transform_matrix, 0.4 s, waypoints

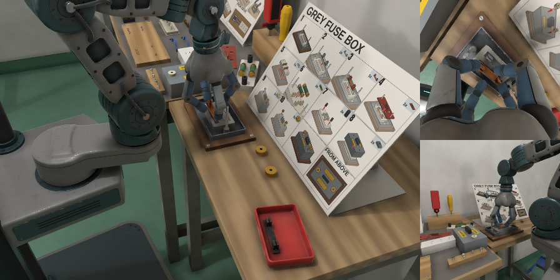R 423 -42 59, 9 -2 -100, -18 -98 0, 59, tips 0 -39 157, 24 0 153, 0 39 158, -24 0 154. Base. Camera 29 -737 633, 37 66 -65, 87 -49 0
matrix: 0.979 -0.184 0.087 0.423 -0.183 -0.983 -0.016 -0.042 0.088 0.000 -0.996 0.059; gripper: 0.059; thumb: 0.000 -0.039 0.157; index: 0.024 0.000 0.153; middle: 0.000 0.039 0.158; ring: -0.024 0.000 0.154
base: 0.000 0.000 0.000

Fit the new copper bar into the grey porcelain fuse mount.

matrix: 0.979 -0.183 0.089 0.423 -0.183 -0.983 -0.015 -0.042 0.090 -0.001 -0.996 0.057; gripper: 0.045; thumb: 0.000 -0.031 0.155; index: 0.024 0.000 0.154; middle: 0.000 0.025 0.154; ring: -0.024 0.000 0.153
